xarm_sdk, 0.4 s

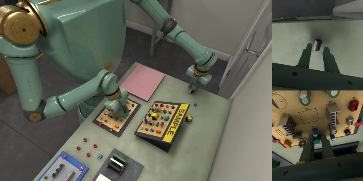R 312 -63 831, 40 8 -91, -21 98 0, 18. L 470 288 841, 0 -1 -100, 100 -6 0, 27. Base. Camera 648 -369 1585, -41 47 -79, 74 67 1
right.set_servo_cartesian([311.8, -63.2, 831.2, -179.9, 23.9, -167.7])
right.set_gripper_position(140)
left.set_servo_cartesian([470.0, 288.5, 840.7, -179.8, 0.3, 86.8])
left.set_gripper_position(211)
base.move(0.0, 0.0, 0.0)

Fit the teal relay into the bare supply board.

right.set_servo_cartesian([312.2, -63.2, 830.3, -180.3, 23.8, -167.9])
right.set_gripper_position(256)
left.set_servo_cartesian([470.2, 288.5, 840.6, -179.8, 0.3, 86.8])
base.move(0.1, -0.1, 0.0)
